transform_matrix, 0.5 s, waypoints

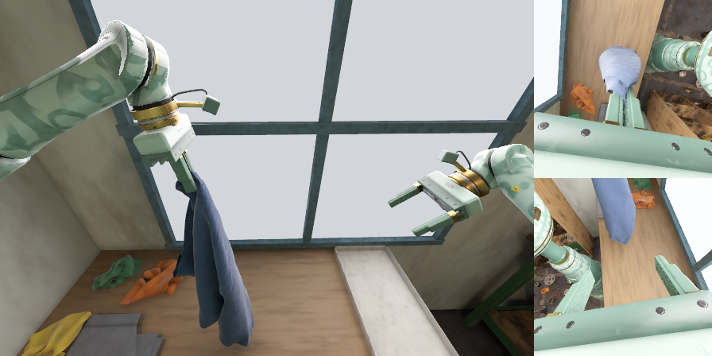R 461 -335 1346, -3 76 -65, 100 4 0, 88. L 424 148 1462, 1 -18 -98, -100 -3 0, 3. Base. Head 0 32. Camera 103 0 1676, 85 0 -53, 0 -100 0
right matrix: -0.022 0.999 -0.027 0.461 0.645 0.035 0.764 -0.335 0.764 -0.001 -0.645 1.346; gripper: 0.088
left matrix: 0.026 -1.000 0.009 0.424 -0.983 -0.027 -0.179 0.148 0.180 -0.004 -0.984 1.462; gripper: 0.003
base: 0.000 0.000 0.000
head: 0.000 0.558

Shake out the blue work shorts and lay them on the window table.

left matrix: 0.026 -1.000 0.009 0.423 -0.983 -0.028 -0.181 0.148 0.181 -0.004 -0.983 1.463; gripper: 0.000
